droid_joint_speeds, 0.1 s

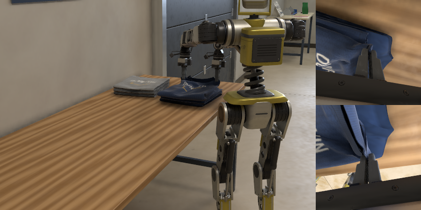R joints 78 3 -96 59 -92 78 2, 488 27 898, -8 6 -99, 82 -56 -10, 4. L joints 79 6 -99 18 -86 82 68, 603 207 897, -8 6 -99, 82 -57 -10, 4. Torso joints 478. Base. Camera -1809 773 1457, 94 -16 -29, -17 -99 -1

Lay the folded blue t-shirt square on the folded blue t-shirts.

[-0.04, -0.03, -0.12, 0.05, -0.17, -0.13, 0.14, 1.00, -0.07, 0.05, 0.03, 0.03, 0.01, -0.15, 0.06, 1.00, -0.001, 0.000, 0.000, 0.00]
